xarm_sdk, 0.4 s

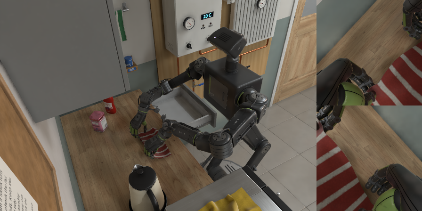R 522 -164 944, -5 2 -100, 94 34 -4, 39, tips 15 20 124, 21 74 125, 4 74 125, -13 74 122, -28 76 109. L 527 19 961, -1 -3 -100, -96 29 0, 0, tips 16 -43 122, 21 -58 125, 4 -57 124, -13 -52 122, -28 -55 110. Base. Camera 802 875 2002, -29 -73 -62, -90 43 -9
right.set_servo_cartesian([522.5, -164.1, 944.0, -177.7, -2.1, 110.0])
right.set_gripper_position(348)
right.move_thumb(14.9, 19.6, 124.2)
right.move_index(21.0, 73.8, 125.1)
right.move_middle(3.7, 73.9, 125.1)
right.move_ring(-12.6, 74.5, 121.7)
right.move_little(-27.8, 76.1, 109.4)
left.set_servo_cartesian([526.7, 19.4, 960.9, 179.9, -1.7, -106.7])
left.set_gripper_position(0)
left.move_thumb(15.9, -42.8, 122.2)
left.move_index(20.7, -57.6, 124.9)
left.move_middle(3.8, -56.7, 124.4)
left.move_ring(-12.6, -52.4, 122.0)
left.move_little(-27.6, -54.9, 109.6)
base.move(0.0, 0.0, 0.0)

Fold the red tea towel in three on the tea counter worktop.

right.set_servo_cartesian([524.6, -163.5, 941.1, -175.4, -2.2, 109.4])
right.set_gripper_position(349)
right.move_thumb(15.0, 19.5, 124.0)
right.move_index(20.9, 73.9, 125.1)
right.move_middle(3.6, 74.2, 125.2)
right.move_ring(-12.6, 74.8, 121.6)
right.move_little(-27.9, 76.4, 109.4)
left.set_servo_cartesian([526.7, 19.2, 960.7, 179.8, -1.7, -106.7])
left.move_thumb(17.0, -55.5, 117.0)
left.move_index(20.2, -48.5, 121.7)
left.move_middle(4.1, -52.9, 122.5)
left.move_ring(-12.6, -52.4, 122.1)
left.move_little(-27.7, -55.5, 109.6)
